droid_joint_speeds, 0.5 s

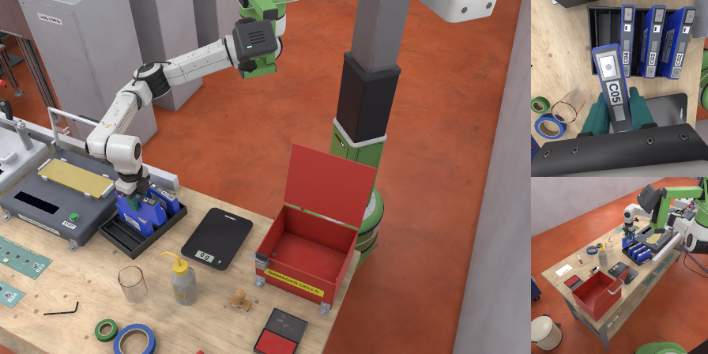R joints 12 75 -82 76 -109 96 108, 824 259 210, 4 -5 -100, -71 -70 1, 31. Torso joints 612. Camera 766 1249 1271, -23 -65 -72, -94 34 0

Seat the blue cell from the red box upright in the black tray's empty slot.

[-0.03, -0.02, 0.03, -0.53, -0.04, -0.15, -0.14, 0.84, 0.000]
